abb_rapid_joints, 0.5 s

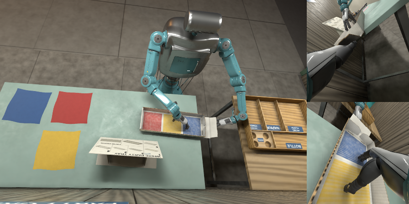R joints 52 11 -51 72 52 -59 -26, 551 -4 815, 7 -1 -100, 43 90 2, 96, tips 16 -9 122, 21 105 124, 4 106 125. L joints 53 40 -53 39 117 -67 -99, 535 331 763, 7 -19 -98, -31 93 -20, 28, tips 55 -104 74, 26 -141 100, 4 -151 105. Torso joints 305. Base. Camera 960 -376 2076, -42 11 -90, 0 99 13
T_ROB_R: MoveAbsJ [51.7,11.1,-51.4,72.1,51.7,-59.2,-25.9], vmax, fine, tool0;
T_ROB_R: g_MoveTo 96.0;
T_ROB_R: Set_thumb [16.4,-9.1,122.1];
T_ROB_R: Set_index [21.1,105.5,124.3];
T_ROB_R: Set_middle [4.3,106.5,125.4];
T_ROB_L: MoveAbsJ [53.1,39.7,-52.8,39.4,117.4,-67.2,-99.1], vmax, fine, tool0;
T_ROB_L: g_MoveTo 27.8;
T_ROB_L: Set_thumb [55.4,-103.7,74.5];
T_ROB_L: Set_index [26.3,-141.5,99.6];
T_ROB_L: Set_middle [4.1,-151.4,104.8];
Set_torso [305.3];
Set_base [0.0,0.0,0.0];

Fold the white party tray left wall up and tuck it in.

T_ROB_R: MoveAbsJ [51.7,10.3,-52.2,69.5,51.7,-59.6,-26.6], vmax, fine, tool0;
T_ROB_R: Set_thumb [18.0,-7.5,122.1];
T_ROB_R: Set_index [21.0,105.1,124.0];
T_ROB_R: Set_middle [5.5,103.4,127.0];
T_ROB_L: MoveAbsJ [56.6,41.8,-57.3,44.5,116.2,-67.0,-93.9], vmax, fine, tool0;
T_ROB_L: g_MoveTo 27.7;
T_ROB_L: Set_thumb [55.4,-103.6,74.5];
T_ROB_L: Set_index [26.4,-143.4,96.5];
T_ROB_L: Set_middle [4.1,-153.7,101.4];
Set_torso [304.2];
Set_base [0.0,-0.1,0.0];
